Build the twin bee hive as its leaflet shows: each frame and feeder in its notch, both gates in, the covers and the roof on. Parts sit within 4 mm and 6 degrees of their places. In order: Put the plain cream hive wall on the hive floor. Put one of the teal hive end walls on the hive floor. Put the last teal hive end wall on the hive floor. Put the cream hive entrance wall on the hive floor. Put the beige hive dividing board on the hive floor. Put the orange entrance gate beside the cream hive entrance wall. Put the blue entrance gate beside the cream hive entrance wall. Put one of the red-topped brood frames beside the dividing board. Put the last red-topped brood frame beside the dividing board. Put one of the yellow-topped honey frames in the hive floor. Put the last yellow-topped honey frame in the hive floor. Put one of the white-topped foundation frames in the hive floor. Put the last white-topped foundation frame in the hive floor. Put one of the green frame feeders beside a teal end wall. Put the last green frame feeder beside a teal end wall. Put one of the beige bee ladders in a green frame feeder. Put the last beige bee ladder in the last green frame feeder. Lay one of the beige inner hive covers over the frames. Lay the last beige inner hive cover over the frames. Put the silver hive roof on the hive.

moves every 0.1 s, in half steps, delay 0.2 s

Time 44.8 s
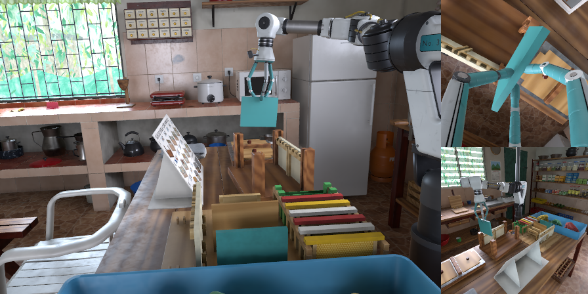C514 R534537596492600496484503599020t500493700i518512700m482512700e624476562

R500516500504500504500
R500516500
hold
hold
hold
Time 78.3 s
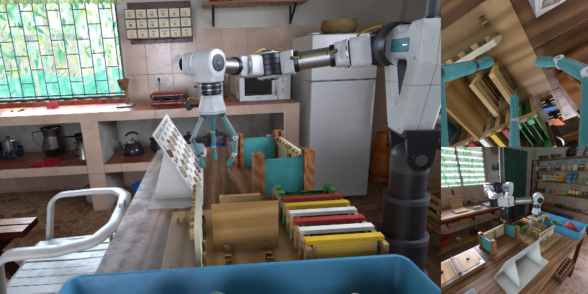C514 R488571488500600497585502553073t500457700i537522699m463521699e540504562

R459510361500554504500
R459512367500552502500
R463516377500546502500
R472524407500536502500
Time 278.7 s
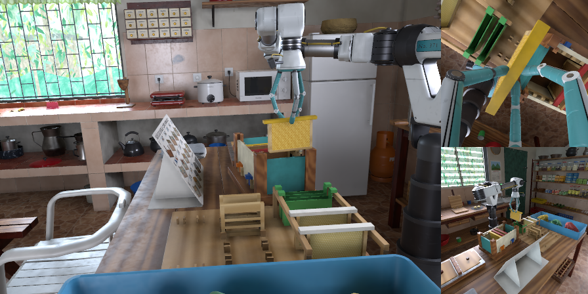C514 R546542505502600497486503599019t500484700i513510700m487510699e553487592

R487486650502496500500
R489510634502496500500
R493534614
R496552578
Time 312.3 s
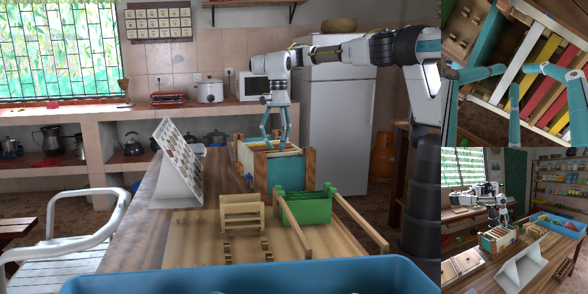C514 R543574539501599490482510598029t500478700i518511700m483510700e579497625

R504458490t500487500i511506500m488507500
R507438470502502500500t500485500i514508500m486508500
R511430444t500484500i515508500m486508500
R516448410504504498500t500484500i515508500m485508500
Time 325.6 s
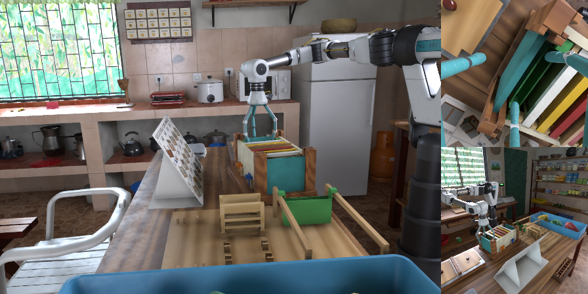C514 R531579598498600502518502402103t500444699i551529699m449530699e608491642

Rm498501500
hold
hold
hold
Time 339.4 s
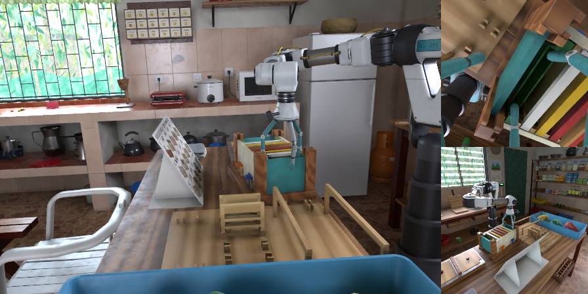C514 R547582520502600499482502598107t500443699i554531699m448530699e562501606

R502458500t500511500i489493500m512493500
R502462498t500501500i497498500m503498500
Rt500495500i502501500m497502500
Rm495503500
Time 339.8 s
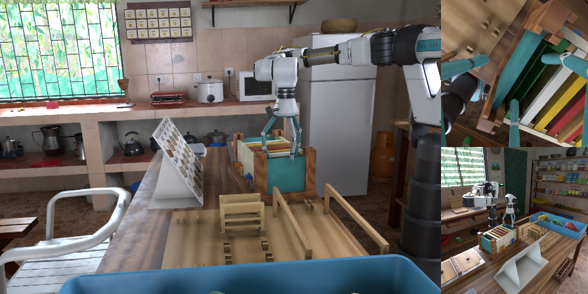C514 R546578520502600498482502598088t500450699i544525699m456525699e562500607

R502494498
hold
hold
R502476496t500503500i497498500m503499500
R498452492t500509500i492496500m507496500
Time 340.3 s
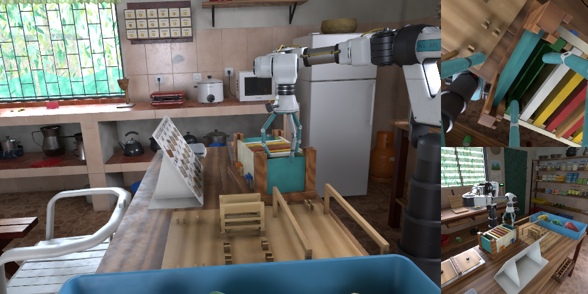C514 R546576520502600498482502598099t500444699i548528699m452528699e562500607

R485426476t500513500i489494500m511494500
R467420457500502500500t500512500i489494500m510494500
R444442431500506500500t500512500i490494500m510494500
R426474412500508500500t500512500i490494500m510494500
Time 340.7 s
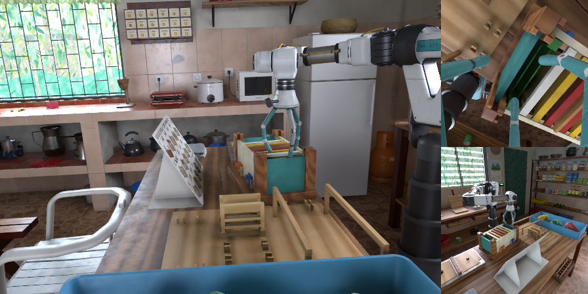C514 R546571519502600498482502598082t500453699i540523699m459524699e561498606

R414508400500508500500t500512500i490494500m510494500e448500399
R410528394500508500500t500511500i490494500m510494500e452510395
R408538392500508502500t500504499i495497499m506497499e456512389
R410540390500508502500t500516496i480489494m521488494
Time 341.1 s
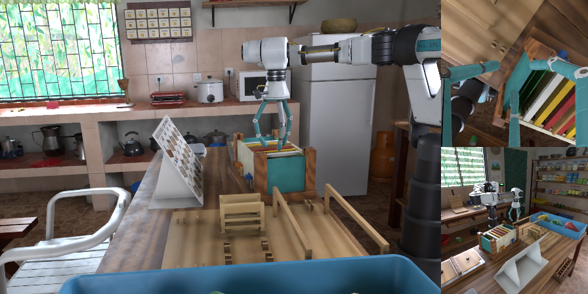C514 R535564508503600498486502599050t500469699i527516699m472516699e554497593

R408542390498508502500t500501500i499499500m502499500
R408544392498510502500t500509498i489494497m511493497
R414552404t500493502i508505503m492505503
R428560420498506504500t500495502
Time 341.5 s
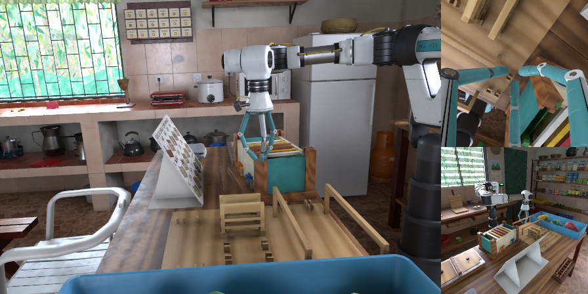C514 R520571490504600499490502599018t500483697i512507696m488507696e547499574

R449562447498504504500
R473556469
R488538488m499500500
hold
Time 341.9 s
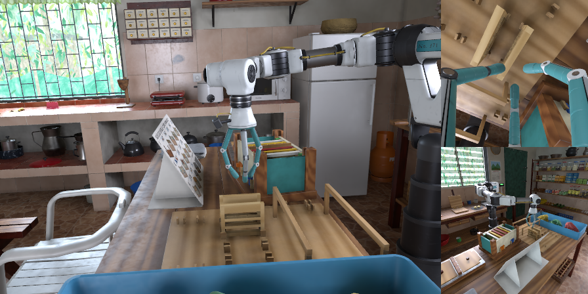C514 R508580477504600498494502600033t500476699i520512699m480512699e545503557

hold
R502500498
hold
hold
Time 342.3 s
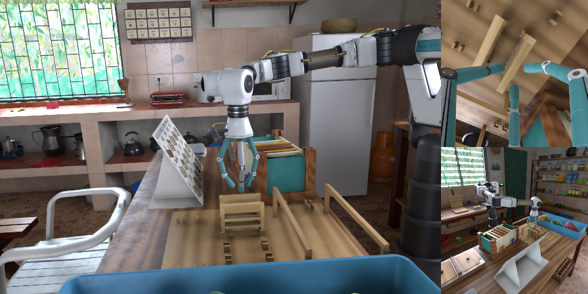C514 R506585475503600497494503600034t500476700i520512699m480512699e545505555

R502514498500502500500
R500530500
R500542500
R500542500
R502530500
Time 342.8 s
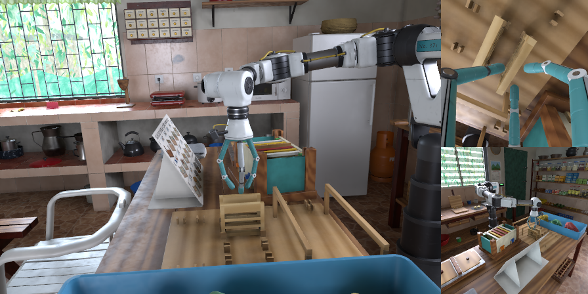C514 R506587475502600497495503600034t500476700i520512699m480512699e545506555

hold
hold
hold
hold
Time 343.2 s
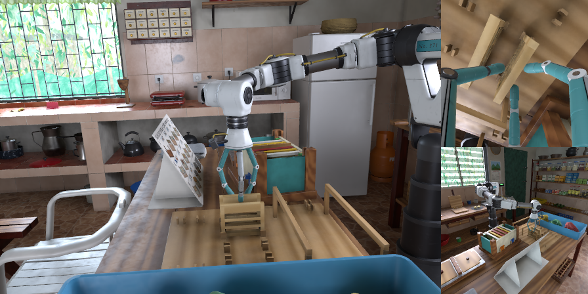C514 R506592475503600497495503600034t500476700i520512699m480512699e545509554

Rt500512500i493496500m507496500
hold
Rt500511500
Rt500510499i497497500m503497500
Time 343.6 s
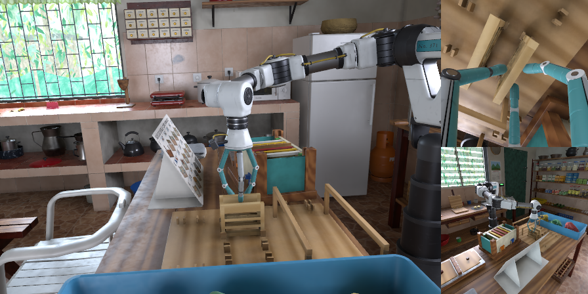C514 R506593475502600497495503600024t500484700i516510699m483510699e545509555

Rt500514498i496495500m505495499
Rt500516497i495493500m506493499
Rt500518495i495489499m507489498
Rt500519492i494486496m508486496
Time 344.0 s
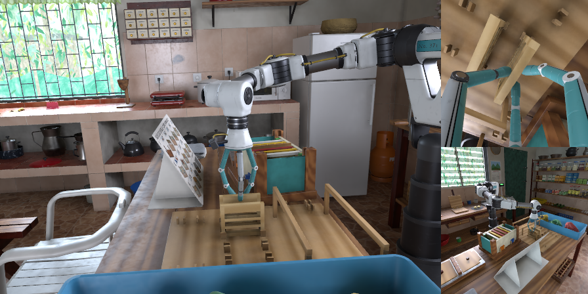C514 R506592475502600497495503600019t500488701i514511700m485511700e545509555

Rt500517493i494483494m509483494
hold
hold
hold
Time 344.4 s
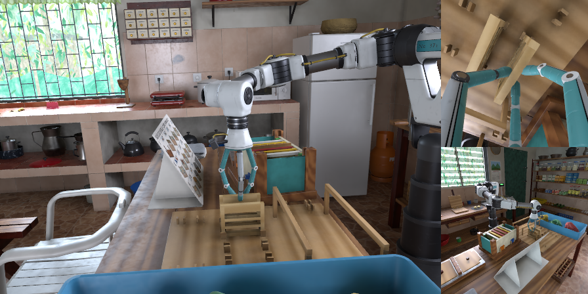C514 R506592475502600497495503600017t500488701i514509700m486510700e545509555

R502476498
R502452498
R502418498
R504392500
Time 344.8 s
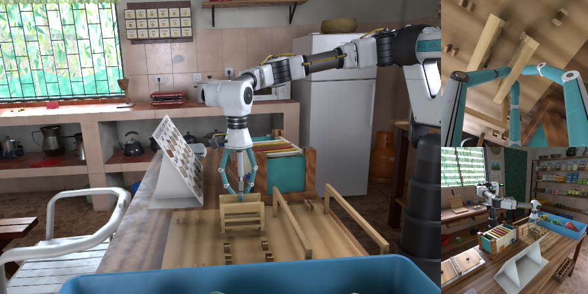C514 R506592475503600497495503600017t500488701i514509700m487509700e545509555

R506370502502500500500
R506354506
R512348522
R515350542
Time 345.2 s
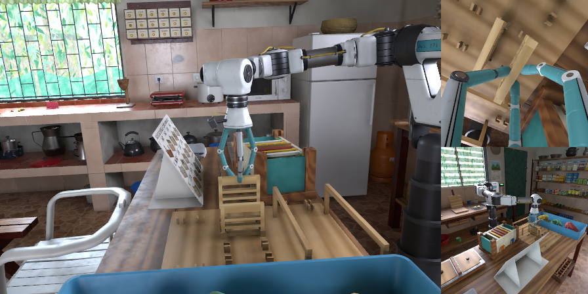C514 R506575476502600497495503600017t500487701i514508700m487509700e545502556

R522366575500498500500
R526386601500496500500
R533416625
R539440639502496498500
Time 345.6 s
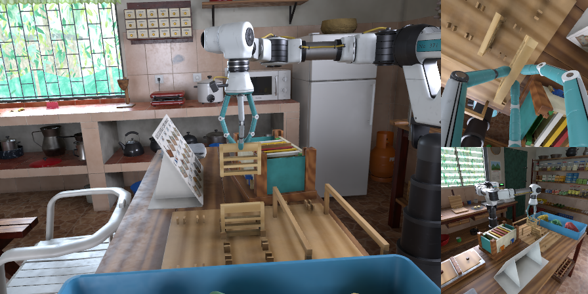C514 R507553483502600497495503600017t500487701i514508700m487509700e545492561

R543458645502496498500
R543466649502494498500
R545472649502494498500
R543472647502494498500
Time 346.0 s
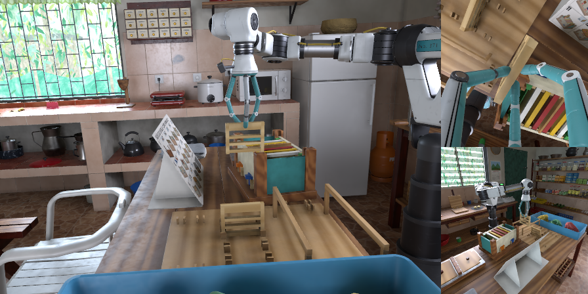C514 R513543504502600497492503600017t500487701i514508700m487509700e549488581

R543474647e573498624
R541474645500494498500e579496618
R539474645
R541472645500494500500
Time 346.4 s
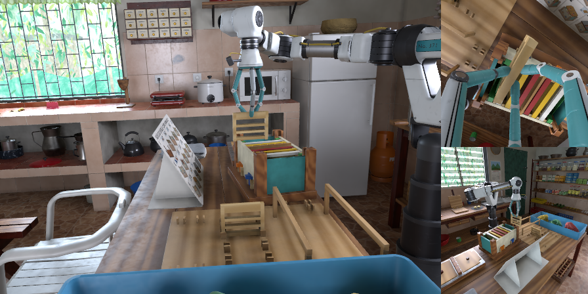C514 R519539528502600498489503599017t500487701i514508700m487509700e558488601

R541470645
R543470645502494500500
R543472647
R543478649502494498500
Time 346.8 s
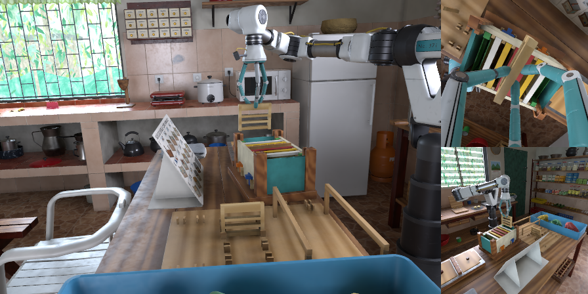C514 R525536551502600497487503599017t500487701i514508700m487509700e572488619

R541498647
R537522641502496498500
R531558615502496500500
R524582583
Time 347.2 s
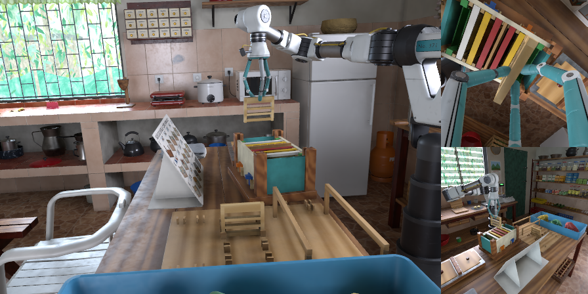C514 R531533575503600497484503599017t500487701i514508700m487509700e589489632

R517586546
R508572522
R504546508
hold
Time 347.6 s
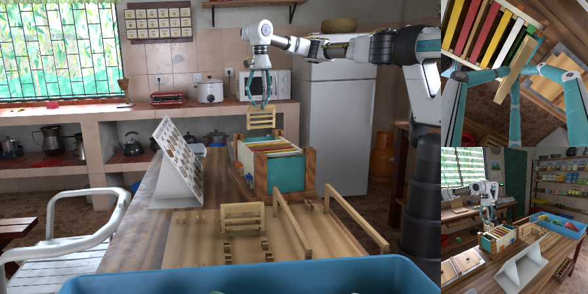C514 R534545588503600498482502598017t500487701i514508700m487509700e603491640

hold
hold
hold
hold
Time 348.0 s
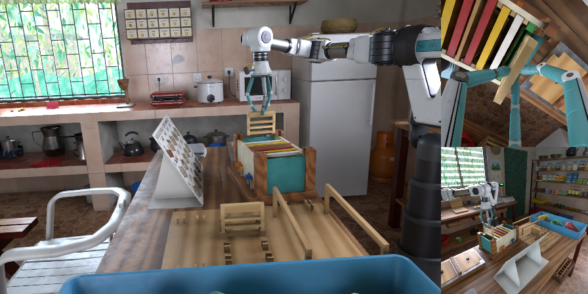C514 R534550589503600498482502598017t500487701i514508700m487509700e605491641

R504502500498500500500
R504506500
R504510500496500502500
R502510500
R502510500
R502510500496502502500
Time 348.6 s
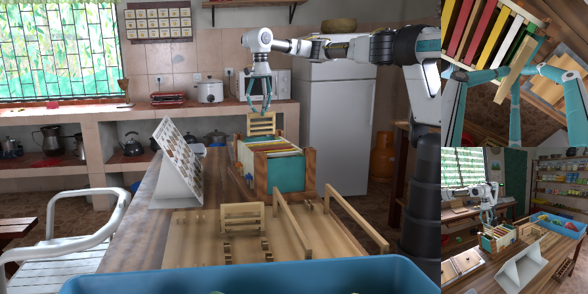C514 R534551589503600497482503598017t500487701i514508700m487509700e605491641

R504510500
R506510500496502502500
R506512500
R504512502496500502500
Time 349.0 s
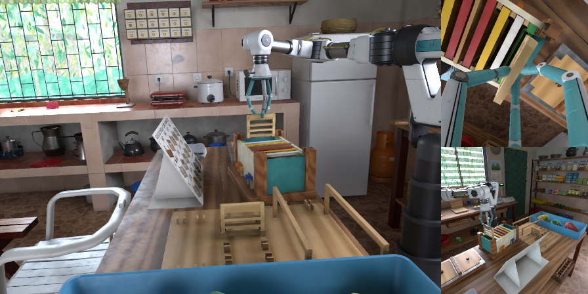C514 R534553589502600495483505598017t500487701i514508700m487509700e607491641

R504512502
R504512502496500502500
R504512500
R504512500496500504500e514506506
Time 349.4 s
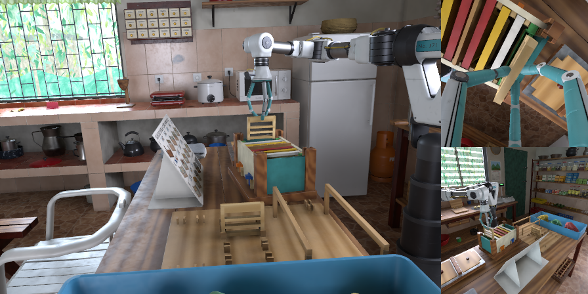C514 R534555589501600494483507598017t500487701i514508700m487509700e609491642

R504512500e512508504
R504510500
R504510500496502502500
R502510500
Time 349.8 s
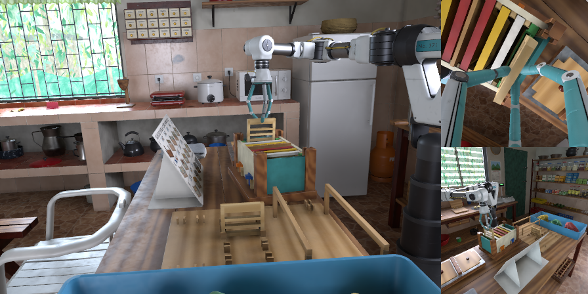C514 R534558590500600492483508598017t500487701i514508700m487509700e610492643

R504510500496502502500
R504510500
R504510498498500502500
R504510498
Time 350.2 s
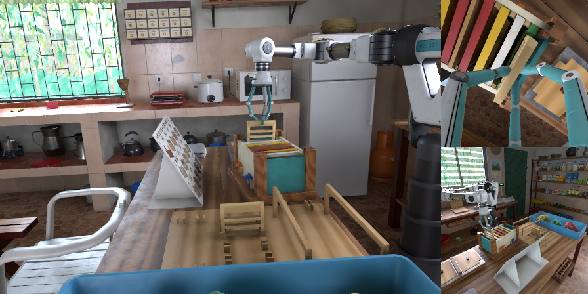C514 R534560590499599490484510598017t500487701i514508700m487509700e612492643

R504510498
R504510500
R500510498500500498500
R496510498502500494500
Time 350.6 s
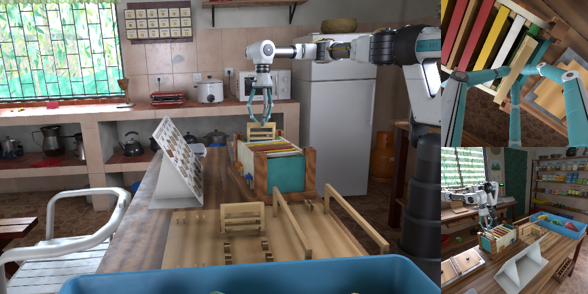C514 R534562590498599489484510598017t500487701i514508700m487509700e613492643

R494508496502500490500
R492508496502500490500
R494506496502500492500
hold
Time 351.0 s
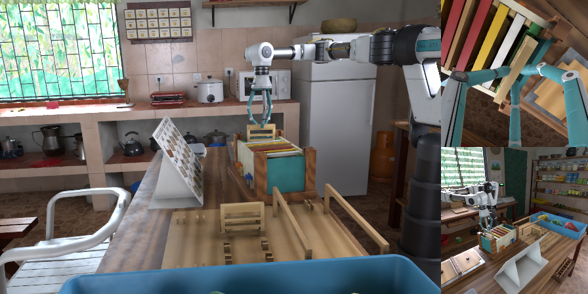C514 R534564590501599490484510598017t500487701i514508700m487509700e610492643

hold
hold
R502500498
R502516498
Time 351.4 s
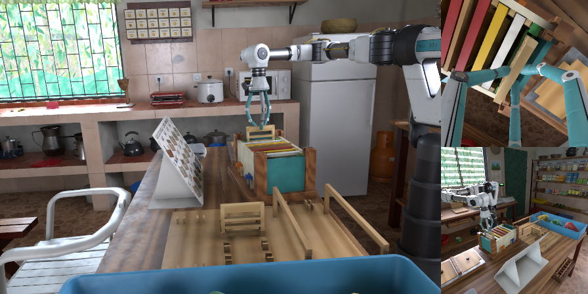C514 R533565590505599491484510598017t500487701i514508700m487509700e607492642

R502536498
R504554498
R504562500
R502560498
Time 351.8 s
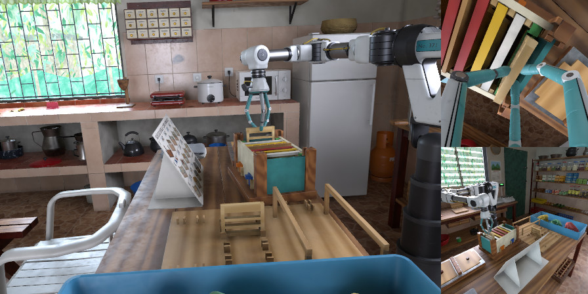C514 R533567589505599491484510598017t500487701i514508700m487509700e607492642

R502550498
R502532498
hold
hold
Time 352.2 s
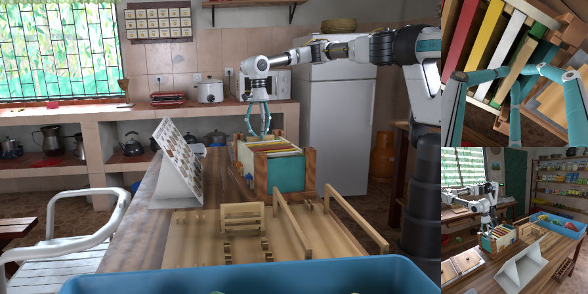C514 R533577589505599491484510598017t500487701i514508700m487509700e606493641

R502498498
hold
hold
R504504498
R506508498
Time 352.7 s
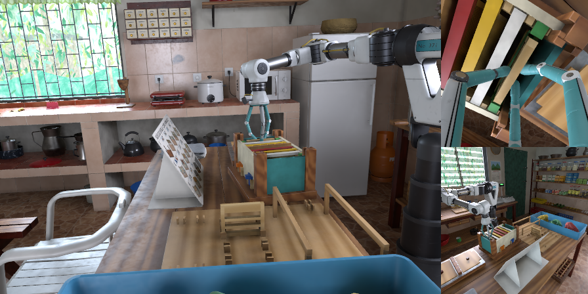C514 R533580589505599491484510598017t500487701i514508700m487509700e606493641

R508510498
R506504498
hold
hold
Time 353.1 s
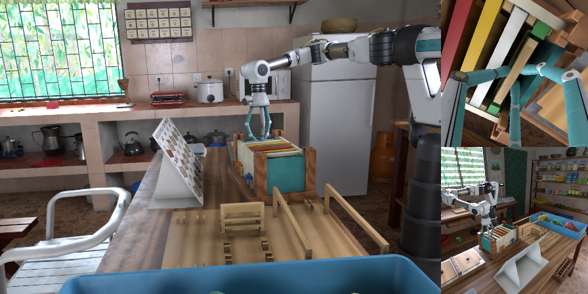C514 R533581589504599491484510598017t500487701i514508700m487509700e606493641

hold
Rt500502499i499500500m500499500
R504496500t500501500i500500501m500500501
R504494500t500499500i501500500m499500500
R504488498t500499500i502500500m498500500
R502472498t500499499i503500499
R502456496t500498500i503501500m497501500
R502460498t500494499i504502500m496501500
